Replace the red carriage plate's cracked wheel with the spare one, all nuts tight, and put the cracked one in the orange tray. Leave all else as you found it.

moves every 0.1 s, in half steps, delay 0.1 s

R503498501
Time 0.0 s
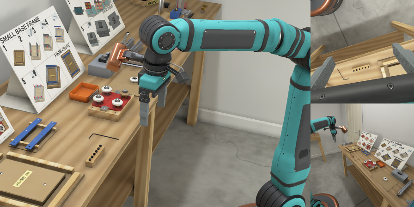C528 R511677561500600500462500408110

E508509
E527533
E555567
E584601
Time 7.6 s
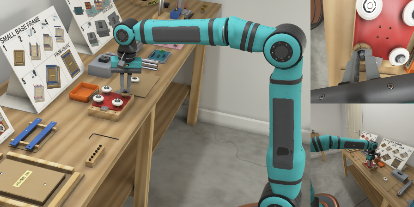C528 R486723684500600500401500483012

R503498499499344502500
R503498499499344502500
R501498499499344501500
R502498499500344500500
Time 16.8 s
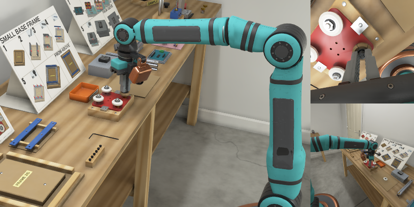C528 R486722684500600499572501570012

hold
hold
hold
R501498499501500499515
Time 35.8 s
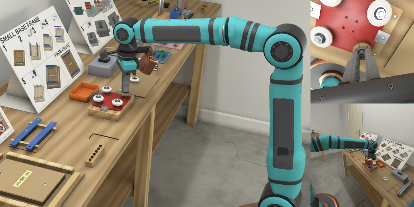C528 R486722684500600500468500595012

R502498501500372500500
R503498499500354500500
R501498498500346500500
R502498499500344500500
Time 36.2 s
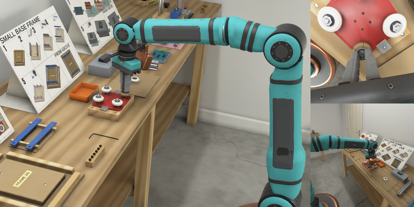C528 R486722684500600500430500571012

R502498499498344501500
R502498499498344501500
R502498500500344502500
R502498500500344502500
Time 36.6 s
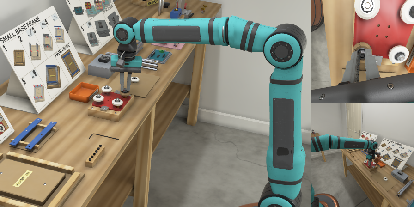C528 R486722684500600500401500486012

R502498501499342502500
R503498499500342500500
R503498500500342500500
R502498499500344500500
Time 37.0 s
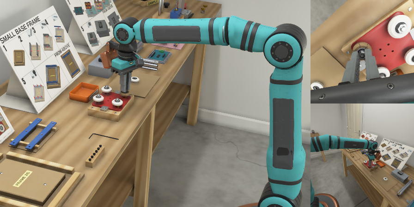C528 R486721684500600500444500417012

R502498499498344501500
R502498500498344500500
R502498500498344500500
R502498500500344500500
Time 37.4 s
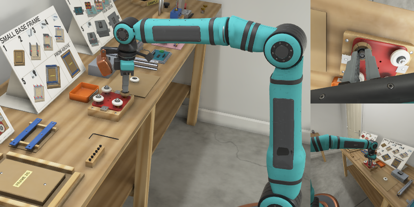C528 R486721684500600500524500403012

R502498501500344500500
R503498500500342500500
R503498500500342500500
R502498499500344500500
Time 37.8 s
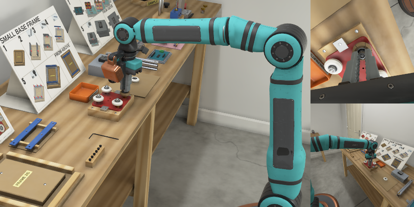C528 R486721684500600500582500443012

R502498499500358500500
R502498500500376500500
R502496500500414500500
hold
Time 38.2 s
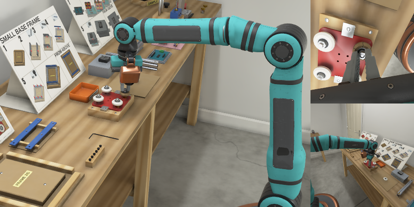C528 R486721684500600500596500528012

R501492498
R503490499
hold
hold
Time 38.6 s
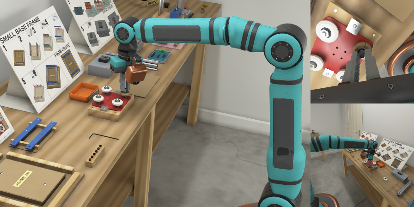C528 R486721684500600500588500548012

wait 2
R500498500
hold
R501496498
hold
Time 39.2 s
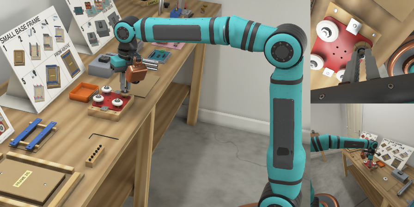C528 R486720684500600500588500548012

hold
R502484501
R503472506
R510466528
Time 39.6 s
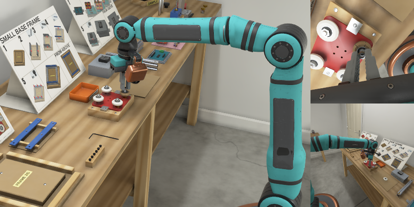C528 R486720684500600500588500548012

R519470553
R528482583
R536490606
R541496622
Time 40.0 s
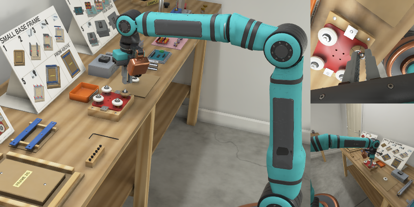C528 R488716691500600500588500548012

R544504629
R541530618
R533558598
R524580565
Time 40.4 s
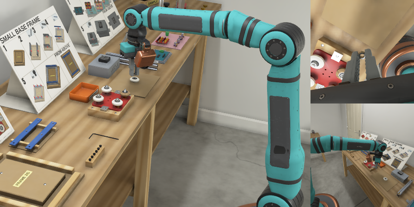C528 R493716707500600499588501548012

R513590534
R507580513
R504564502
R503546499
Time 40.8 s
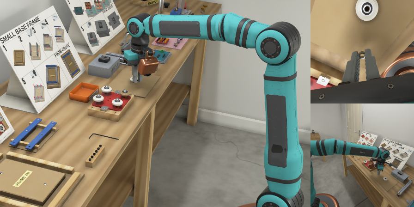C528 R497729718500600500588500548012

R503532499
R501518498
R501508498
hold
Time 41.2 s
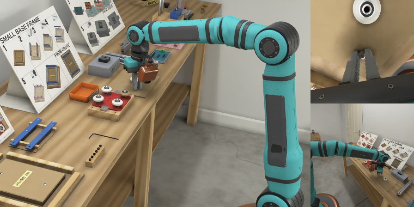C528 R497736718500600500588500548012

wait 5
R502498496
hold
hold
R503498499500500500514
R503498499500500500512
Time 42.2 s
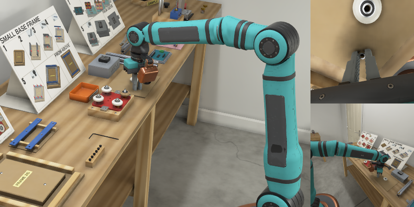C528 R497736718500600500588500548012

hold
hold
R501488498
R501476498
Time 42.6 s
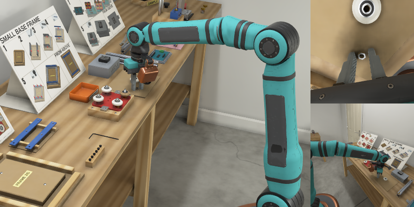C528 R497737718500600500588500548024

R501454498
R501432498
R498410487500500500528
R493396471
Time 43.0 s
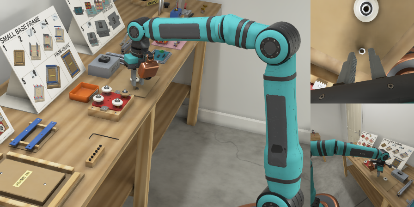C528 R497730718500600500588500548024

R484402441
R474428409
R463460383
R459482366
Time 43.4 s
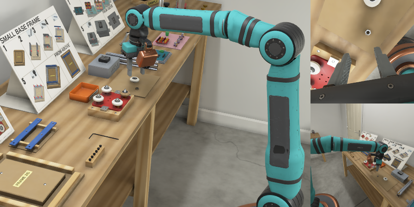C528 R495717711500600500588500547045

R459500369
R466516382
R474532409
R484542441
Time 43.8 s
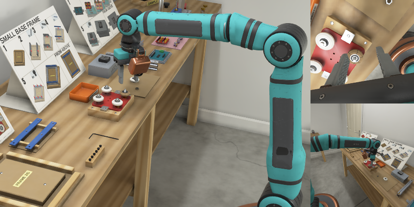C528 R488717690500600500588500547052

R492544468
R498542487
R500532496
R501520498
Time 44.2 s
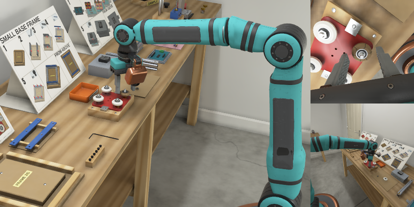C528 R487723684500600500588500548052

hold
hold
hold
R503498499500500500480
hold
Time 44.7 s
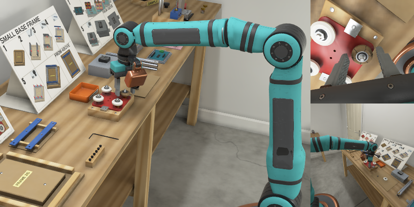C528 R486725684500600500588500548052

hold
hold
R503492499
R503482499
R503472499
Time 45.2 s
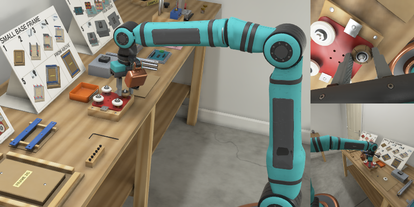C528 R486725684500600500588500548037

R503464499
R503462499
R501460498
R501466498
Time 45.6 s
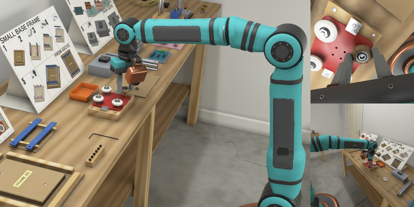C528 R487722684500600500588500548037

hold
R502486501
R502494501
hold
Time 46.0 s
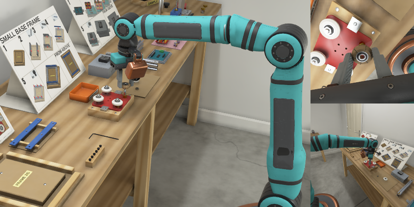C528 R486717684500600500588500548037

hold
R488490505
R470482513
R440482527500504500500
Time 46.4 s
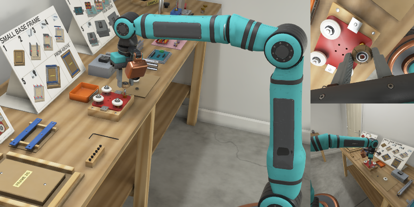C528 R486716684500600500588500548037

R416486538500506500500
R393492547502508501500
R379496554502508501500
R373498556502508501500
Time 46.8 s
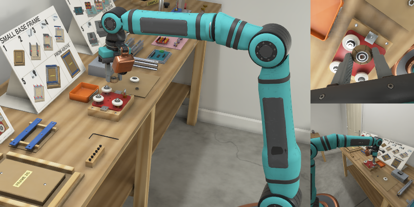C528 R473715690500600500589500545037

R371502557500510500500
R384518553499508502500
R405536544499508502500
R436550530501506503500
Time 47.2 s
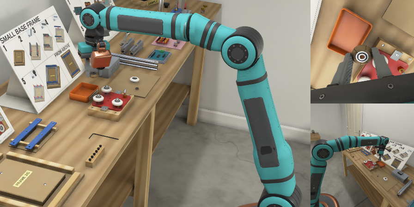C528 R453716699501600500591500541037

R462550516
R484534506
R495520502
hold
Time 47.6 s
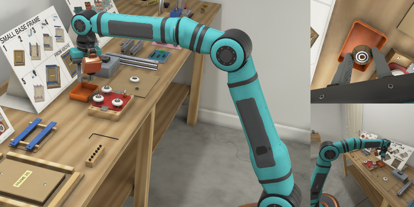C528 R447723702500600500592500539037

hold
hold
hold
R504516500
R504536500
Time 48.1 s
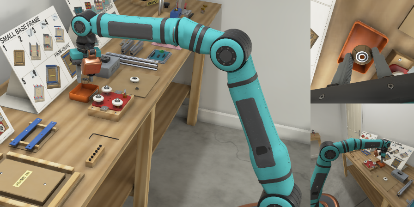C528 R447724702500600500592500539037

R506554500
R504560500
R503552499
R503540499
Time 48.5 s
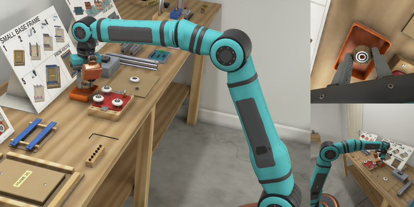C528 R447731702500600500592500539037

R503522499
R503510499
hold
hold
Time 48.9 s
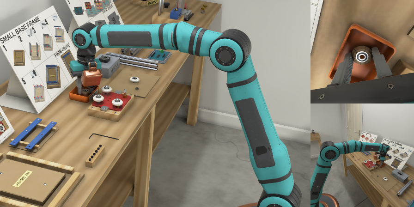C528 R447736702500600500592500539037

hold
R503500499500500500514
R503500499500500500508
hold
hold
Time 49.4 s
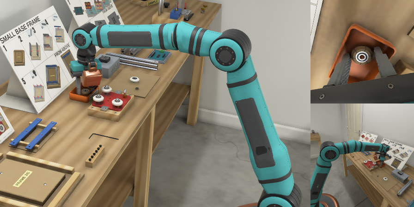C528 R447737702500600500592500539045

R501492498
R501478498
R500460500
R502438501
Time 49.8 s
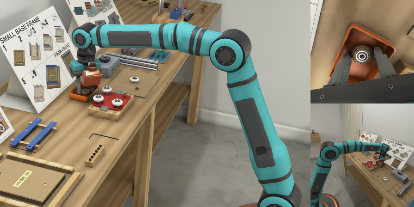C528 R447735702500600500592500539045

R504424502
R518408510
R536402524500500500511
R566418545
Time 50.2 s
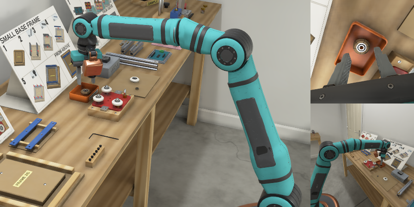C528 R448724703500600500592500539045

R590446564
R608472578
R619486584
R622494586
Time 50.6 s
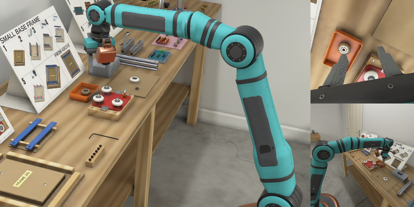C528 R461716712499600500592501539056

R625496585
R623500584
R619506583
R602528571
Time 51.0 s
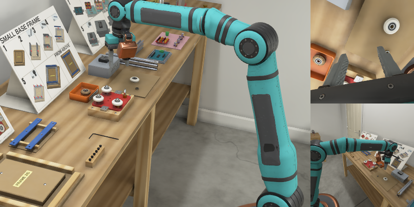C528 R480716726499600499592501539056

R583550556
R553562535
R529560519
R513540505
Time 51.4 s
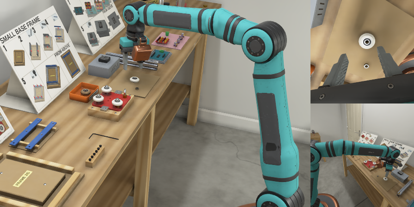C528 R492723735499600499592501539056

hold
hold
R501500498
R501498498
